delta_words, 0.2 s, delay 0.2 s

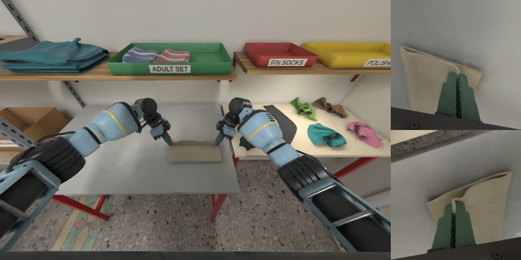R 108 506 405, -37 92 -17, 1 -18 -98, 3. L -125 505 405, 38 91 -16, 0 17 98, 3. Base. Head 0 46. Camera 1299, 0 72 70, 100 0 0

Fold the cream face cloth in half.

R right 1 down 1 away 1 tipaway 0 close 3 L down 1 tipaway 0 close 1 E500500
